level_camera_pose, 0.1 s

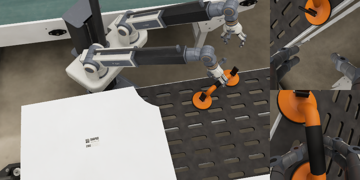R 442 1242 657, 47 87 -17, 52 -43 -74, 24, tips 0 -20 144, 12 21 146, -12 21 146. L 520 1148 850, 34 93 -16, -82 37 43, 60, tips 0 39 146, 12 -38 147, -12 -38 147. Camera 1332, -2 90 44, 100 2 0
R611810414547587483552457426024t500500500i500500500m500500500 L630787462534593484418537543060t500500500i500500500m500500500

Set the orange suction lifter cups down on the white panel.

R610808414547587483552457426009t500528485i500474489m500474489 L630787463534593484418537543060
